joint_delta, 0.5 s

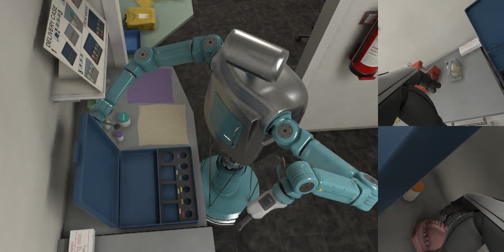R joints 71 38 -87 60 -115 36 -157, 634 -296 30, 0 0 -100, 99 16 0, 67, tips 16 10 124, 21 101 126, 4 82 126. L joints 65 104 -22 124 102 -85 28, 329 415 419, 0 0 -100, -100 0 0, 96, tips 15 12 123, 21 -106 124, 4 -106 125. Torso joints 380. Base. Camera 707 585 1454, -30 -45 -84, -86 51 4

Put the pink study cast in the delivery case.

R500500500500500500500474t500519498i500488502m500490497 B500500500
